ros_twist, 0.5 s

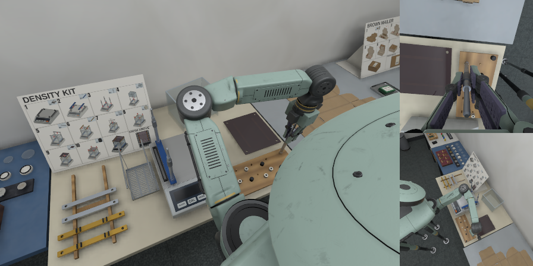R 396 -419 948, -1 0 -100, -99 16 1, 14. Base. Camera 207 156 1542, 51 -40 -76, -60 -80 1

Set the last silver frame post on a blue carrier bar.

twist: {linear: {x: 0.019, y: 0.065, z: 0.069}, angular: {x: 0.00, y: 0.00, z: 0.63}}
gripper: {position: 0.000}
cmd_vel: {linear: {x: 0.000, y: 0.000}, angular: {z: 0.000}}
